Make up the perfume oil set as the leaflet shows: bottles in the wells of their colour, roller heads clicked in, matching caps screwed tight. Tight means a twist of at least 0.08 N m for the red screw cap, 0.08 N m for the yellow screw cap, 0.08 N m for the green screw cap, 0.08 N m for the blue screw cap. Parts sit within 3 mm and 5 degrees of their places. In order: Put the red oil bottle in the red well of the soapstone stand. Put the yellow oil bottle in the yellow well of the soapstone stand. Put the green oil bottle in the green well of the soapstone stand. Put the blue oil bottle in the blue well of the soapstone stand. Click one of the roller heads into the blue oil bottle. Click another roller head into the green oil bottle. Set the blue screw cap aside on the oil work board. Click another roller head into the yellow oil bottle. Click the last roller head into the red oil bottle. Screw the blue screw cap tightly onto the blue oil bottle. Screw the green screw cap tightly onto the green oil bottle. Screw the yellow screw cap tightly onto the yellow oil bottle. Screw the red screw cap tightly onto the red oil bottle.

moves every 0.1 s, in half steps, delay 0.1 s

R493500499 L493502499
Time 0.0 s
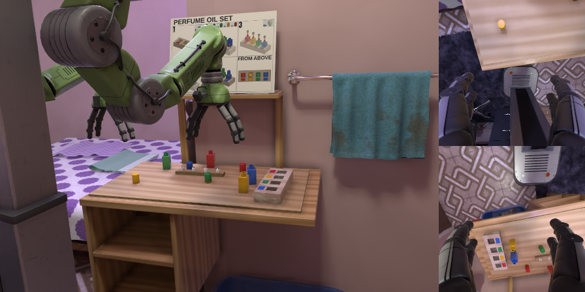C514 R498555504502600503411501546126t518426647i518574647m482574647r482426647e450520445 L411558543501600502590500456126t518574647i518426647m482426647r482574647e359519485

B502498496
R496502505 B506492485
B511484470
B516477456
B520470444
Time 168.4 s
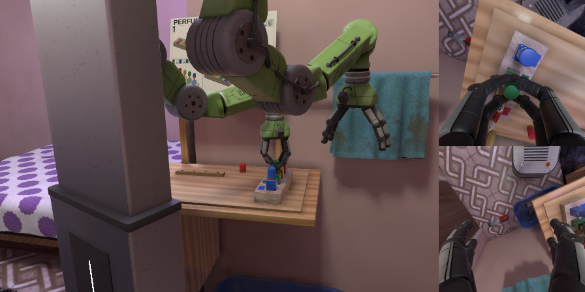C514 R589558484503600502425501566126t518426647i518574647m482574647r482426647e533517431 L545588541500600500401500513000t519504646i518493646m482494646r482505646e479530502

L496500499500614500500
L497500500500612500500
L498500499500612500500
L498500499501614498500
L496500499501612498500
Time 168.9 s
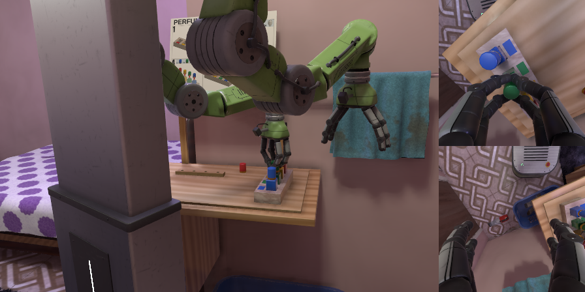C514 R589558484503600502425501566126t518426647i518574647m482574647r482426647e533517431 L545589541500600499459501591000t519504646i518493646m482494646r482505646e479529502

L496500499500614500500
L497500500500614500500
L497500500500612500500
L497500500500612500500
L497500500500614500500
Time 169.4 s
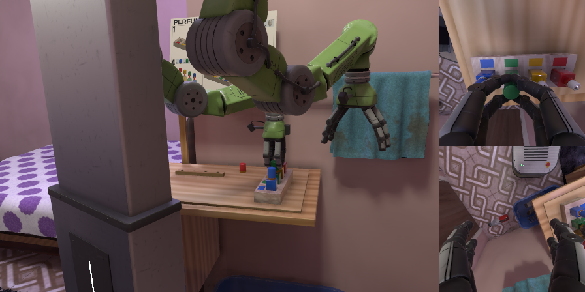C514 R589558484503600502425501566126t518426647i518574647m482574647r482426647e533517431 L545589541500600499555501583000t519504646i518493646m482494646r482505646e479527502

L498502499500614500500
L498502499500612500500
L498500499500612500500
L497500500498614499500
L497500500498614499500
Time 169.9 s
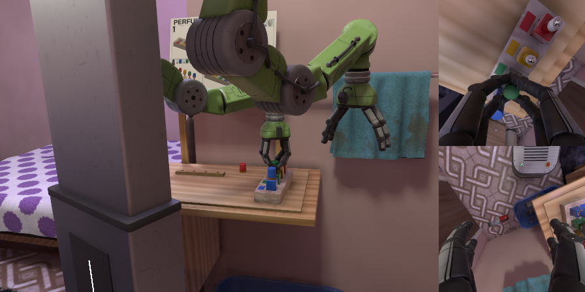C514 R589558484503600502425501566126t518426647i518574647m482574647r482426647e533517431 L545589541499600500600501497000t519504646i518493646m482494646r482505646e479526502

L497500500500612500500
L498500499500612500500
L497500497500614500500
L497500497498614499500
L498500499498614499500
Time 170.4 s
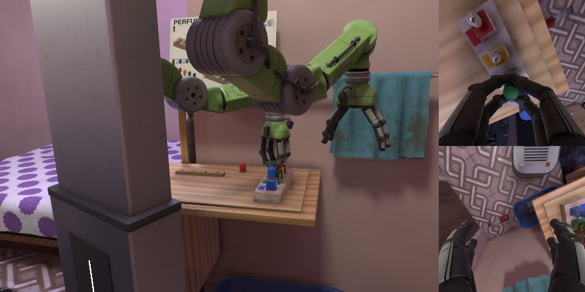C514 R589558484503600502425501566126t518426647i518574647m482574647r482426647e533517431 L545589541499600501550501414000t519504646i518493646m482494646r482505646e479524502

L497500500500606500500
L497500500500570500500
hold
hold
hold
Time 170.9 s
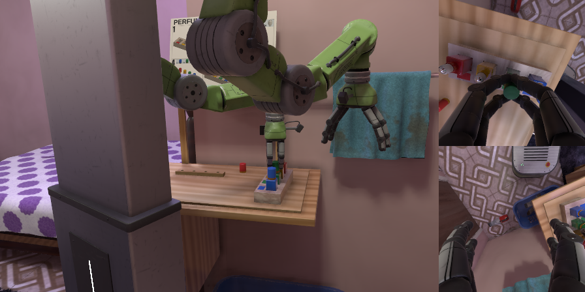C514 R589558484503600502425501566126t518426647i518574647m482574647r482426647e533517431 L545589541500600500492500400000t519504646i518493646m482494646r482505646e479523502

Lt499493497i500511495m500510496r500490496
L497498500500492500500t499501498i500502497m500501498r500499498
L497496500500456500500t500511500i500493500m500492500r500509500
L497496500500416500500t500513501i500489501m500489501r500512501
L498496499500396500500t500513501i500489502m500489502r500512502
L498496499500392500500t499508500i500494501m500494501r500510501
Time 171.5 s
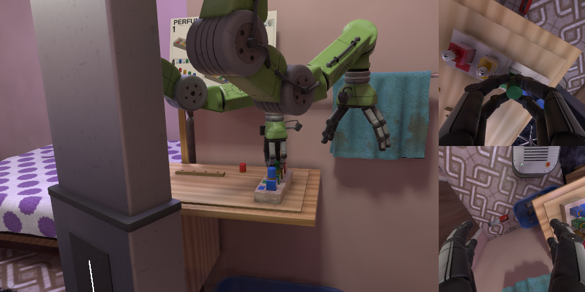C514 R589558484503600502425501566126t518426647i518574647m482574647r482426647e533517431 L545589542499600500531500405014t519515647i518485646m482486646r482514646e478524502

L498496499500392500500t500503500r500504500
L497496500502390501500t500499500r500501500
L498496499502390501500r500499500
L500498497500392500500t500498500
L498498499500392500500r500499500
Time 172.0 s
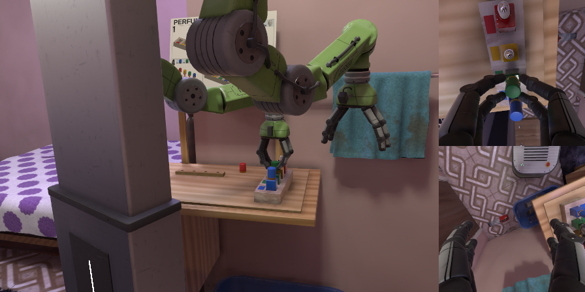C514 R589558484503600502425501566126t518426647i518574647m482574647r482426647e533517431 L545588542499600500593501463021t519519647i518482647m482482647r482519647e479525502

L498498499500392500500
L498498499500392500500
L498500499500390500500
L497498500502390501500
L496498499502392501500
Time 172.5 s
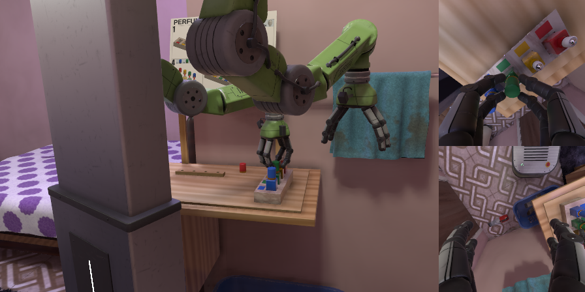C514 R589558484503600502425501566126t518426647i518574647m482574647r482426647e533517431 L545588541500600499583501556020t519518647i518482647m482482647r482518647e478527502

L498498499500392500500
L498500499500392500500
L497498500500392500500
L497498500500392500500
L497498500500392500500
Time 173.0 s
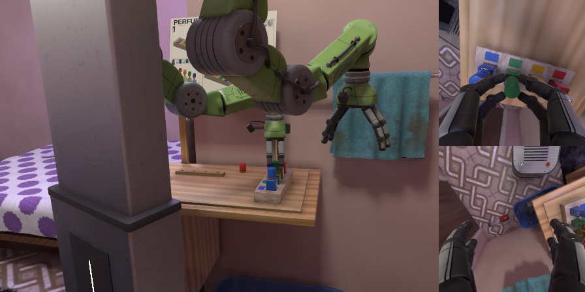C514 R589558484503600502425501566126t518426647i518574647m482574647r482426647e533517431 L545588541500600499491501600020t519518647i518482647m482482647r482518647e478529502

L498500499500392500500
L498502499500390500500
L498500499500392500500
L498498499500392500500
L500498500500398500500t500497500i500503500m500503500r500497500
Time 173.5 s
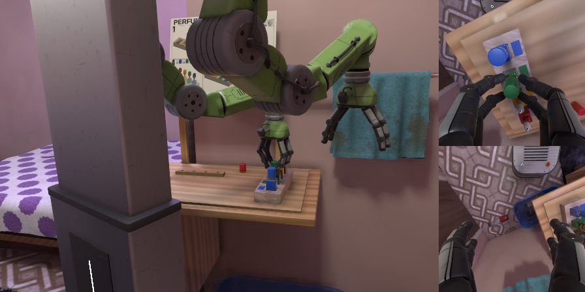C514 R589558484503600502425501566126t518426647i518574647m482574647r482426647e533517431 L545588541500600500418501557020t519518647i518482647m482482647r482518647e478530502

L500498500500434500500t500495500i500505500m500505500r500495500
Lt500495500i500505500m500505500r500495500
L498498499t500495500i500506500m500505500r500495500
L498498499500504500500t500495500i500506500m500505500r500495500
Lt500495500i500506500m500505500r500495500
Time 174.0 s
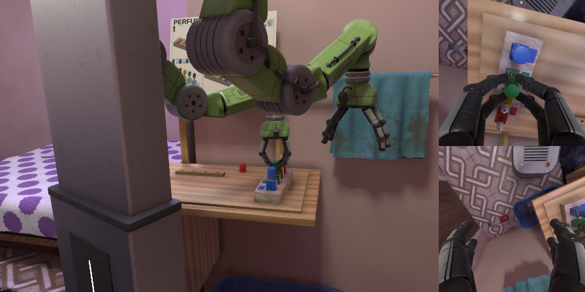C514 R589558484503600502425501566126t518426647i518574647m482574647r482426647e533517431 L545588541500600500401500512007t519511647i518488647m482488647r482513647e479530502

L498500499500512500500t500495500i500506500m500505500r500495500
L498500499500546500500t500495500i500505500m500506500r500495500
L497500497500586500500t500497499i500505498m500505498r500495498
L496500499500606500500t500491494i500516491m500514492r500485492
L496500499500610500500t500481489i500529483m500526484r500472484
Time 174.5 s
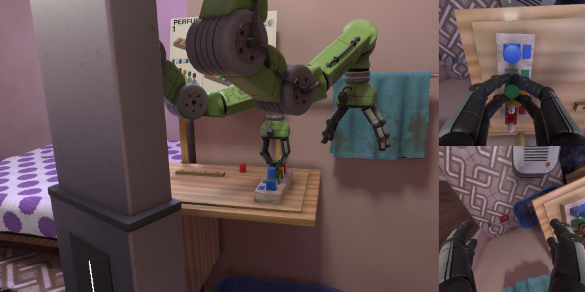C514 R589558484503600502425501566126t518426647i518574647m482574647r482426647e533517431 L545588541500600500415500552000t519506647i518493647m482494647r482508647e479529502

L497498500498610499500t500477487i500533479m500531481r500468480
L497498500498612499500t499478488m500527483r500472482
L497498500501612498500
L497500500501610498500r500471481
L498498499500610500500r500470481
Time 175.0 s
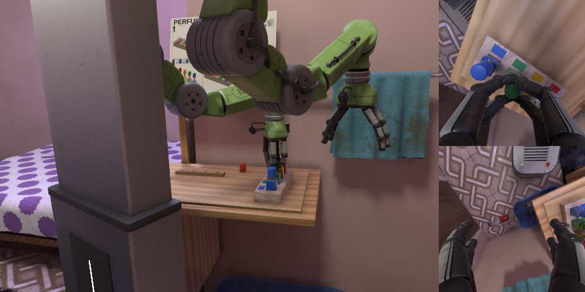C514 R589558484503600502425501566126t518426647i518574647m482574647r482426647e533517431 L545589541500600499497501600000t520502645i518496646m482499644r482505646e478528502

L498498499500610500500
L498498499500612500500
L498500499500612500500
L498500499500610500500
L498498499500610500500t499482489
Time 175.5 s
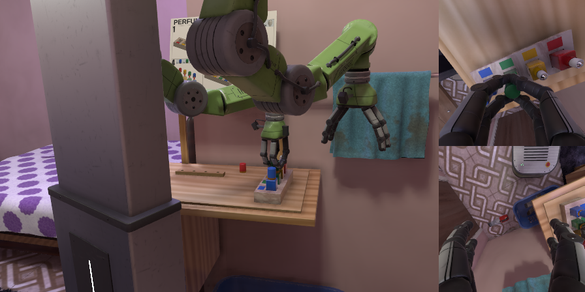C514 R589558484503600502425501566126t518426647i518574647m482574647r482426647e533517431 L545589541499600499582501557000t520501645i518495647m482499644r482505646e479527502

L498498499498610499500
L497498500500612497500
L497498500501612498500
L496500499500610500500
L497500500500612500500r500469479
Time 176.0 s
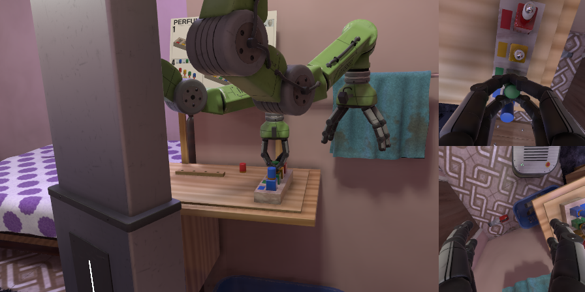C514 R589558484503600502425501566126t518426647i518574647m482574647r482426647e533517431 L545589542499600500593501463000t520500644i518495647m482499644r482506647e478525502

L497500500500610500500
L498500499500610500500
L498500499498612499500i500533478
L497498500498612499500
L497498500500604500500
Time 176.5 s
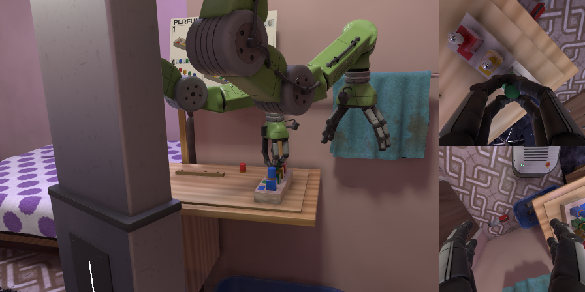C514 R589558484503600502425501566126t518426647i518574647m482574647r482426647e533517431 L545589541500600500519500402000t520501644i518493648m482500643r482507647e479523502

L497500500500566500500
L498498499500526500500m500524484
Lt499487493i500530481m500521487r500471483
Lt499490495i500526485m500516491r500476487
Lt499491495i500526485
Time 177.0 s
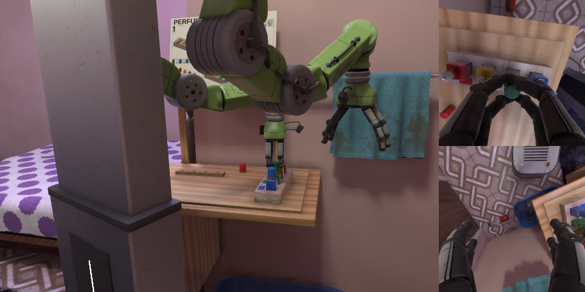C514 R589558484503600502425501566126t518426647i518574647m482574647r482426647e533517431 L545589541500600500480500402000t520499643i518492648m482500643r482508647e479523502

Lt499497497i500518489m500508495r500483490
L498498499500490500500t499509501i500503495m500494500r500498496
L497498500500454500500t499517503i500492498m500484503r500510499
L497496500500416500500t499516503i500488500m500483503r500512500
L496496499500394500500t499513503i500487502m500484504r500513502
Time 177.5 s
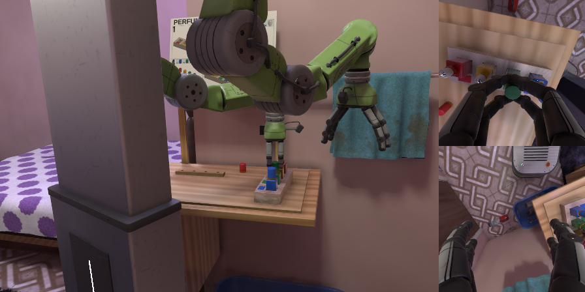C514 R589558484503600502425501566126t518426647i518574647m482574647r482426647e533517431 L545589542499600500501500400006t519512645i518490646m482492644r482510645e479523502

L497498497500390500500t499504501i500490501m500489502r500506501
L498498499500388500500i500497500m500497500r500502500
L498498499502390501500t500499500i500501500m500501500
L498498499502390501500r500499500
L498500496500390500500m500502500
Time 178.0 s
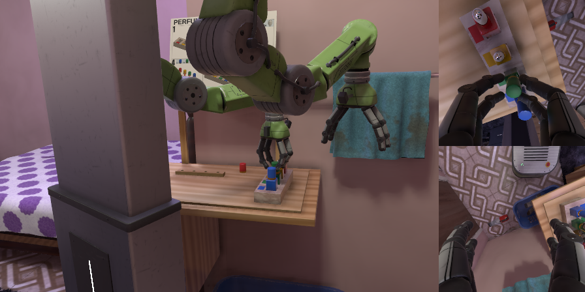C514 R589558484503600502425501566126t518426647i518574647m482574647r482426647e533517431 L545589542499600500584501446022t518519647i518480647m482480647r482519646e479525502

L498498499501388498500i500501500
L498498499500388500500
L498498499500388500500
L499498502500390500500
L497500500500390500500
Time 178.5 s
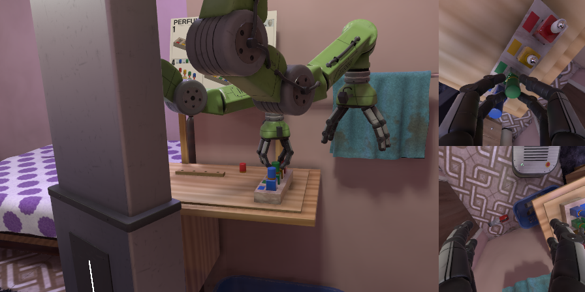C514 R589558484503600502425501566126t518426647i518574647m482574647r482426647e533517431 L545589541500600499591501541021t518518647i518482647m482482647r482518646e478527502

L500498500500390500500
L498498499500390500500
L498498499500388500500
L497500497499390502500
L498498499499390502500
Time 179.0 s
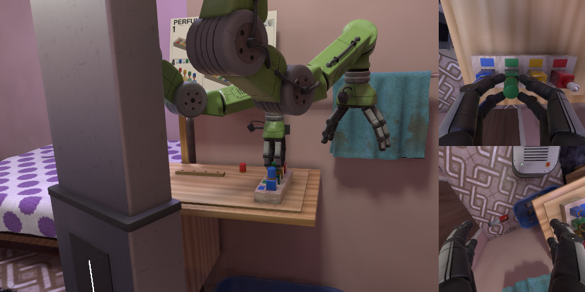C514 R589558484503600502425501566126t518426647i518574647m482574647r482426647e533517431 L545589541500600499525501597021t518518647i518482647m482482647r482518646e478528502

L497498500500390500500
L497498500502388501500
L497498500502388501500
L498500499500390500500
L498500499500390500500
